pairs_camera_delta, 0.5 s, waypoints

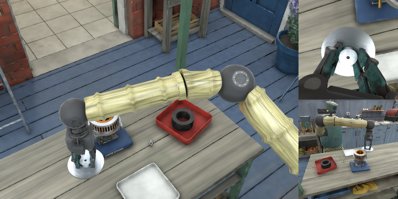R -217 203 1056, -1 71 71, 100 -3 5, 37. Base. Camera 1808, 0 -70 -71

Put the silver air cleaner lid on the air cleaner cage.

position x=+15 y=-111 z=-28 rotation rx=+0.1 ry=+0.0 rz=-0.1 grip=-36 | base forward=+0 left=+0 turn_left=+0.0
